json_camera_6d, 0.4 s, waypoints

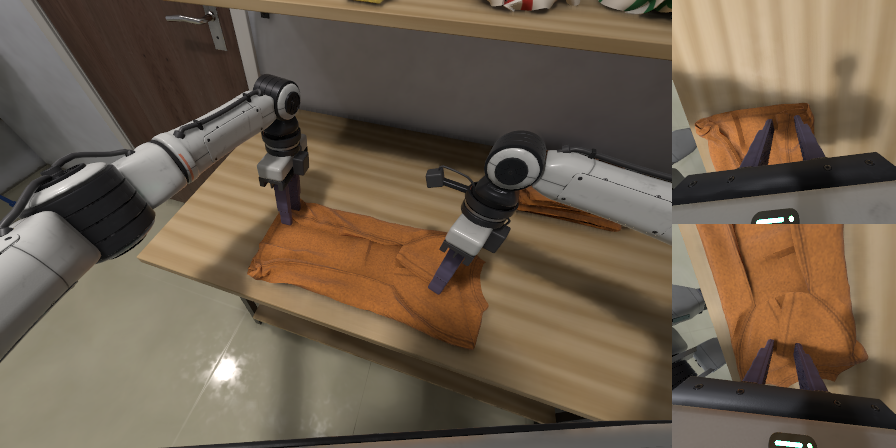R 201 103 545, -10 71 69, 63 -49 60, 38. L -103 -27 653, -3 69 72, 29 -69 67, 38. Base. Head -3 52. Camera 1295, 0 -62 -78
{"right": {"position": [0.201, 0.103, 0.545], "rotation": [-0.770, -0.500, 0.397, 0.630, -0.492, 0.601], "gripper": 0.038}, "left": {"position": [-0.103, -0.027, 0.653], "rotation": [-0.958, -0.225, 0.180, 0.287, -0.689, 0.666], "gripper": 0.038}, "base": [0.000, 0.000, 0.000], "head": [-0.052, 0.901]}

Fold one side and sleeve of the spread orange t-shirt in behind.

{"right": {"position": [0.203, 0.102, 0.547], "rotation": [-0.770, -0.500, 0.396, 0.628, -0.483, 0.610], "gripper": 0.027}, "left": {"position": [-0.102, -0.029, 0.654], "rotation": [-0.958, -0.222, 0.184, 0.287, -0.677, 0.678], "gripper": 0.027}, "base": [0.000, 0.000, 0.000], "head": [-0.051, 0.901]}
